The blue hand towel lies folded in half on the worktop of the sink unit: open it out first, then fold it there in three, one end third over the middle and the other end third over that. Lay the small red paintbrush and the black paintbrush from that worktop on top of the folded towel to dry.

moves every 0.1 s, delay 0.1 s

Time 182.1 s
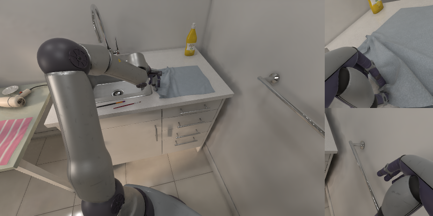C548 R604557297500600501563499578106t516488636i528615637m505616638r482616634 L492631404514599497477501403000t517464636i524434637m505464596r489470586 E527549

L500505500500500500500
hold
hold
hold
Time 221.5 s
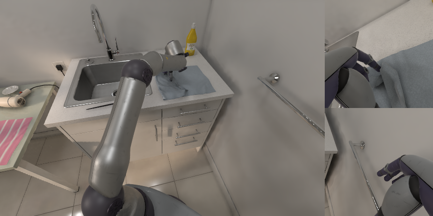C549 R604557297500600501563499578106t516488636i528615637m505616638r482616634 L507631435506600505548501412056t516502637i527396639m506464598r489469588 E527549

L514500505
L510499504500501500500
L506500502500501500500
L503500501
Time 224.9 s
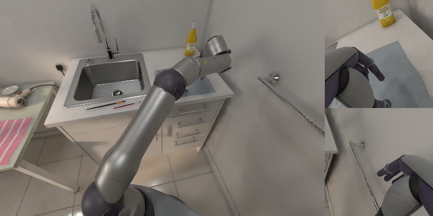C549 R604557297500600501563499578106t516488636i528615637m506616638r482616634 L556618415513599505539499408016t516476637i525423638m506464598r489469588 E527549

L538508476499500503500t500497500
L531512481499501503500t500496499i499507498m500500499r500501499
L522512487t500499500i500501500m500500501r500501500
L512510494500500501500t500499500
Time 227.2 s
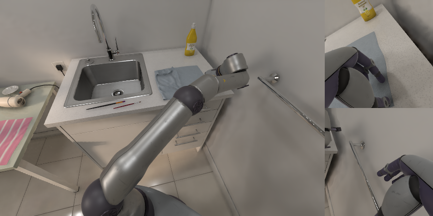C549 R604557297500600501563499578106t516488636i528615637m506616638r482616634 L573630405510599503536499407010t516472637i524426638m506464599r489470588 E527549

L500504500
L500505500
L499506500
hold
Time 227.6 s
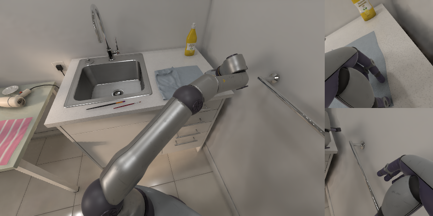C548 R604557297500600501563499578106t516488636i528615637m506616638r482616634 L573631405511599503536499407010t516472637i524426638m506464599r489470588 E527549

Lt500501501
Li500499500
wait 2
L500506501498500501500
L500506501497500500500
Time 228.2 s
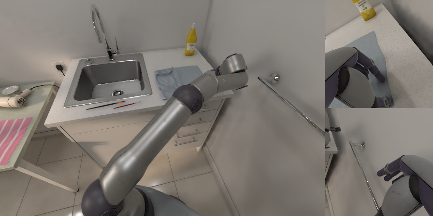C548 R604557297500600501563499578106t516488636i528615637m506616638r482616634 L573631405511599503536499407010t517472637i525426638m506464599r489470588 E527549

L500505500498500500500t499501500
Li500499500
hold
hold
Lt499500499
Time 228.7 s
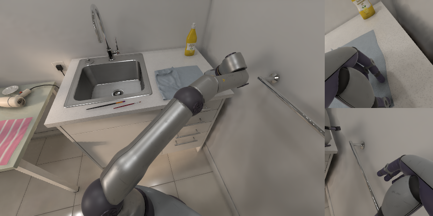C549 R604557297500600501563499578106t516488636i528615637m505616638r482616634 L573631406511599501536497407010t517472637i524426638m506464599r489470588 E527549

hold
Lt500496499i500501500
L500505500t500496500i499503500
hold
Lt500497501i500503501
Lt500497500i500503500
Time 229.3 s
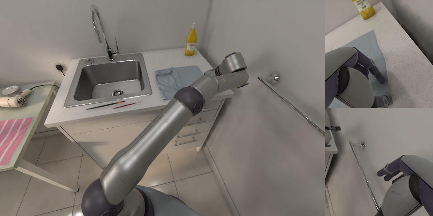C549 R604557297500600501563499578106t516488636i528615637m505616638r482616634 L573631406511599501536497407006t516469636i524429638m505464599r489470588 E527549

L501506499t500496500i500504500
Lt500495500i499505500
L500506499
Lt500496500i499504500
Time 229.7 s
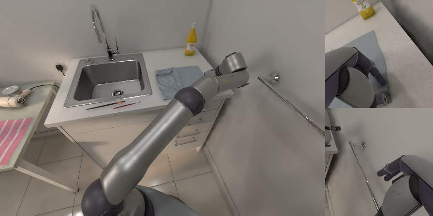C548 R604557297500600501563499578106t516488636i528615637m505616638r482616634 L573631406511599501536497407000t516465637i524433638m505464599r489470588 E527549

Lt500495500i500505500
Lt500494500
Li500505500
L500506500t500493499i500505500
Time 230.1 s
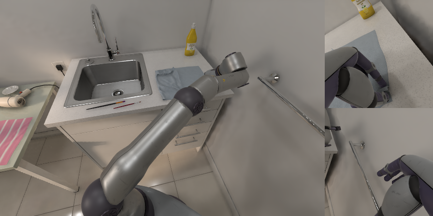C548 R604557297500600501563499578106t516488636i528615637m506616638r482616634 L573631406512599501536496407000t517463638i523438638m506463600r489470588 E527549

Lt500498499i500505500
L500505500i500506499
Lt500492498m500501499
Lt501478493i498519492m500502496r500500497
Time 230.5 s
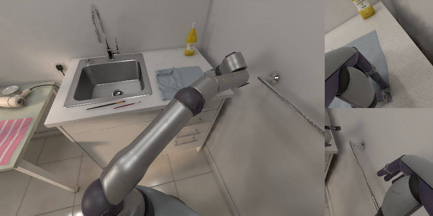C549 R604557297500600501563499578106t516488636i528615637m506616638r482616634 L573631406511599501536496407000t517463638i523441639m505463599r489470588 E527549

Lt503465486i497531483m500502495r500502495
Lt504462481i497534478
Lm500502495r500501495
Lm500502495r500501495
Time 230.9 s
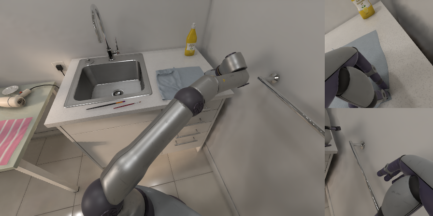C549 R604557297500600501563499578106t516488636i528615637m506616638r482616634 L573631405511599500536496407000t517459637i523444638m505463597r489471584 E527549

L500500500500500500500m500502495r500501495
Lt504462482m500502495r500501495
L499501500501500501500i497535478m500502495r500501495
L498497499t504462481m500502495r500501495
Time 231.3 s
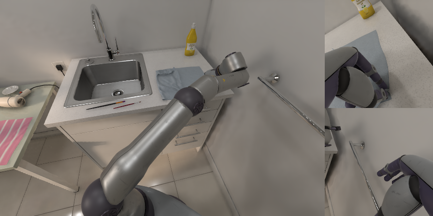C549 R604557297500600501563499578106t516488636i528615637m506616638r482616634 L573631405511599501536496407000t517458637i523444638m505464595r489472578 E527549

L497491498502501500500m500502495r500500495
L495487498502501499500m500502495
L493485497501501498500r500499497
L494488498501501497500m500502495
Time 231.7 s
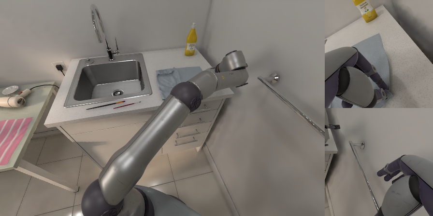C549 R604557297500600501563499578106t516488636i528615637m505616638r482616634 L572627405512599503535499406000t517458637i523445638m505464594r489473572 E527549

L495491499
L497496500500501499500m500502495r500500499
hold
L500500500m500502495
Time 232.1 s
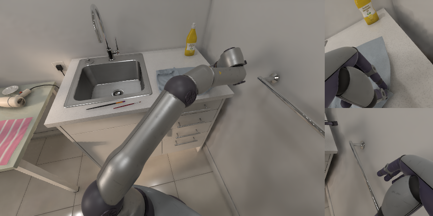C549 R604557297500600501563499578106t516488636i528615637m506616638r482616634 L570624404514599504534499406000t517458637i523445638m505464593r489472571 E527549

hold
Lm500502495
L496496501500500499500
L492492502500500498500m500502495
L484484504500499497500
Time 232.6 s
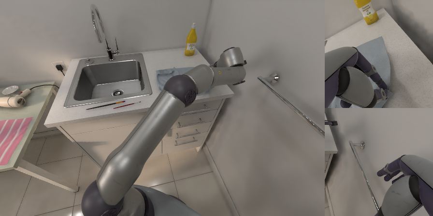C549 R604557297500600501563499578106t516488636i528615637m505616638r482616634 L569623404515599504534498406000t517458637i523445638m505465592r489472570 E527549

L477479506500499496500m500502495
L471475507501500495500
L469476506501500495500m500502495
L465478504501500494500
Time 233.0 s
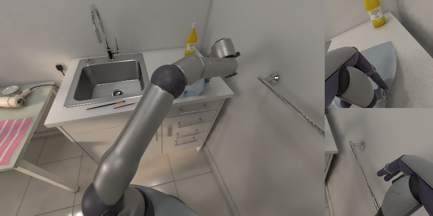C549 R604557297500600501563499578106t516488636i528615637m506616638r482616634 L561615407520598504534497406000t517458637i523445638m506465591r489472570 E527549

L463482503500500494500m500501495
L462485502500500495500
L462488501501500495500m500501495
L461493497501499495500m500501495
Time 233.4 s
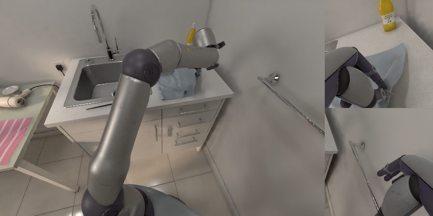C549 R604557297500600501563500578106t516488636i528615637m505616638r482616634 L545607408529596506534495406000t516458637i523445638m506465589r489472570 E527549

L461499493500499495500m500501495
L462505489500499495500m500501495
L462509487501499495500m500501495
L464512484501499496500m500501495
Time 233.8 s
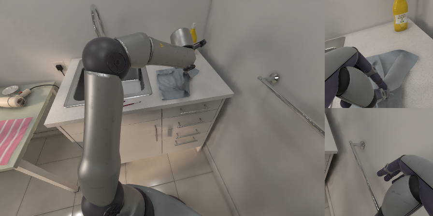C549 R604557297500600501563500578106t516488636i528615637m506616638r482616634 L528606406536593507535494406000t516458637i523445638m506466586r489472570 E527549

L467516482500500496500m500501495
L471520481500500496500m500501495
L474523480500500497500
L479524481500500497500m500501496
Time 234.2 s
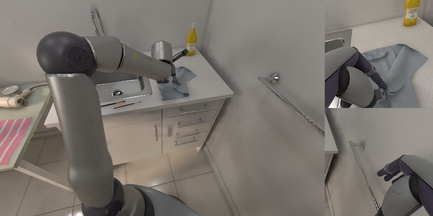C549 R604557297500600501563500578106t516488636i528615637m505616638r482616634 L514612398542590509535493407000t516458637i523445638m505467582r489472570 E527549

L482524483500500497500
L485522486m500501497
L489520489500500499500
L493515493500500499500
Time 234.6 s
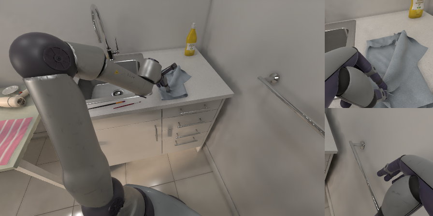C549 R604557297500600501563499578106t516488636i528615637m506616638r482616634 L506622390545589509535492406000t516458637i523445638m506467581r489472570 E527549

L496510495
L498505497499500499500
hold
hold
